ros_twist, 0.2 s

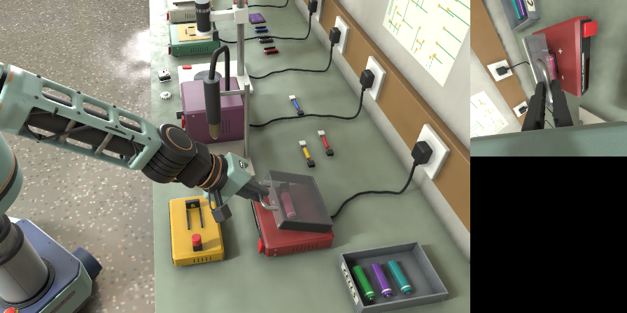R 753 333 102, 55 54 -64, -46 -45 -77, 10. Camera 987 -93 691, -42 57 -70, 81 58 -1

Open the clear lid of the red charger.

twist: {linear: {x: 0.015, y: 0.013, z: 0.045}, angular: {x: 0.00, y: 0.00, z: 0.00}}
gripper: {position: 0.010}
